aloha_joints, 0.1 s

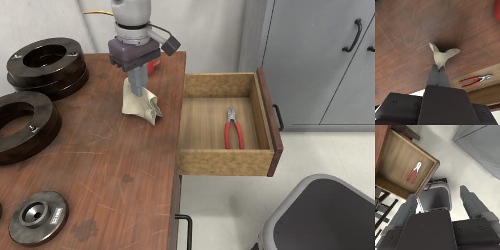R joints -11 27 11 96 0 46 11, 471 -111 831, 0 0 -100, 0 -100 0, 94. L joints 7 54 14 72 -11 38 8, 554 276 688, 3 13 -99, 11 -99 -12, 3. Torso joints 553. Camera 136 479 1046, 53 -42 -74, -67 -74 -6
[0.121, 0.944, 0.240, 1.263, -0.200, 0.656, 0.143, 0.04, -0.187, 0.479, 0.186, 1.680, -0.002, 0.797, 0.188, 1.00, 0.553]

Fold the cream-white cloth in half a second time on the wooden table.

[0.079, 0.907, 0.273, 1.300, -0.399, 0.582, 0.119, 0.00, -0.187, 0.479, 0.186, 1.681, -0.001, 0.796, 0.187, 1.00, 0.553]
